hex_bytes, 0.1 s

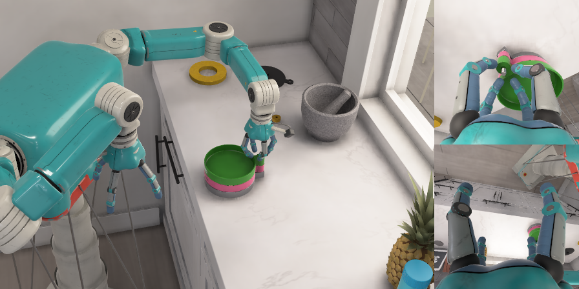R -170 923 928, 0 100 0, 35 0 94, 126, tips 0 -73 123, 72 0 123, 0 72 123, -72 0 123. L 143 1192 1337, -2 100 -2, 35 -1 -94, 23, tips 0 20 123, 30 0 124, 0 -16 121, -18 0 122. Base. Camera 1284, 1 66 75, 100 -2 0

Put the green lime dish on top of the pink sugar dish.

80080080080080080000080080080080080080080080080080080080081C7447257FC8017C48D48008008007F08007F98007E38007E28007FD800800800
